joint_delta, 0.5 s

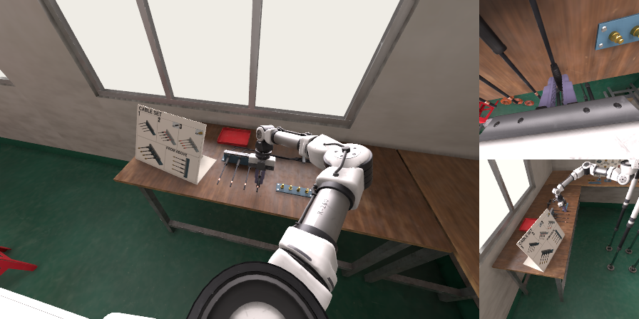R joints 31 95 -115 78 115 -83 -141, 751 43 828, -36 0 -93, 0 -100 0, 13. Torso joints 677. Base. Camera 249 18 1470, 68 16 -71, 23 -97 0

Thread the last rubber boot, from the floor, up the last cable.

R362433520177491415353494 T502 B500500500
